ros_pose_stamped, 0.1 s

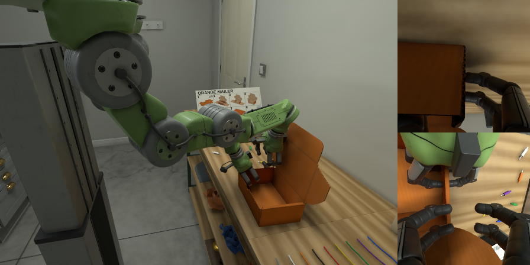R 580 133 971, 0 34 -94, -1 94 34, 34, tips 18 -25 131, 18 25 130, -18 24 131, -18 -24 130. L 522 121 886, 49 -1 -87, 1 100 0, 7, tips 18 7 127, 18 -16 127, -18 -16 129, -18 5 129. Base. Camera 156 -592 1464, 17 89 -42, 98 -20 -2
right_pose: {position: {x: 0.5798, y: 0.1333, z: 0.9710}, orientation: {x: -0.004, y: 0.985, z: 0.175, w: 0.001}}
right_gripper: {position: 0.0336}
right_thumb: {thumb_x: 0.0181, thumb_y: -0.0248, thumb_z: 0.1307}
right_index: {index_x: 0.0184, index_y: 0.0248, index_z: 0.1304}
right_middle: {middle_x: -0.0184, middle_y: 0.0244, middle_z: 0.1306}
right_ring: {ring_x: -0.0184, ring_y: -0.0243, ring_z: 0.1305}
left_pose: {position: {x: 0.5224, y: 0.1205, z: 0.8864}, orientation: {x: 0.006, y: 0.968, z: -0.002, w: 0.251}}
left_gripper: {position: 0.0066}
left_thumb: {thumb_x: 0.0179, thumb_y: 0.0067, thumb_z: 0.1271}
left_index: {index_x: 0.0184, index_y: -0.0158, index_z: 0.1273}
left_middle: {middle_x: -0.0184, middle_y: -0.0162, middle_z: 0.1292}
left_ring: {ring_x: -0.0184, ring_y: 0.0046, ring_z: 0.1289}
base: {forward: 0.0000, left: 0.0000, turn_left: 0.000}

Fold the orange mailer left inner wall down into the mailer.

right_pose: {position: {x: 0.5809, y: 0.1318, z: 0.9681}, orientation: {x: 0.009, y: 0.985, z: 0.174, w: 0.002}}
right_gripper: {position: 0.0284}
right_thumb: {thumb_x: 0.0181, thumb_y: -0.0208, thumb_z: 0.1307}
right_index: {index_x: 0.0184, index_y: 0.0198, index_z: 0.1304}
right_middle: {middle_x: -0.0184, middle_y: 0.0194, middle_z: 0.1306}
right_ring: {ring_x: -0.0184, ring_y: -0.0193, ring_z: 0.1305}
left_pose: {position: {x: 0.5228, y: 0.1198, z: 0.8847}, orientation: {x: 0.006, y: 0.968, z: -0.002, w: 0.251}}
left_gripper: {position: 0.0029}
left_thumb: {thumb_x: 0.0180, thumb_y: 0.0060, thumb_z: 0.1272}
left_index: {index_x: 0.0184, index_y: -0.0130, index_z: 0.1259}
left_middle: {middle_x: -0.0184, middle_y: -0.0063, middle_z: 0.1244}
left_ring: {ring_x: -0.0184, ring_y: -0.0056, ring_z: 0.1228}
base: {forward: -0.0002, left: 0.0000, turn_left: 0.000}
